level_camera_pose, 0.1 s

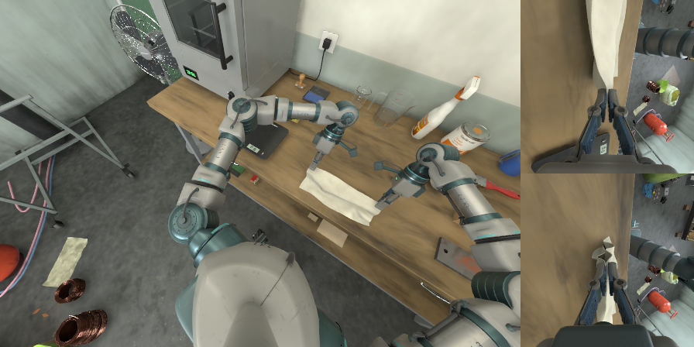R 422 595 183, -25 90 -34, -53 -43 -73, 3. L 209 598 341, -25 90 -35, -53 -43 -73, 3. Base. Camera 1589, 0 89 46, 100 0 0
R606649296475590466447457427003 L552649335475590465447457427003 B500500500

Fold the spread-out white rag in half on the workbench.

R609656301475590466447457427005 L556657340475590466447457427000
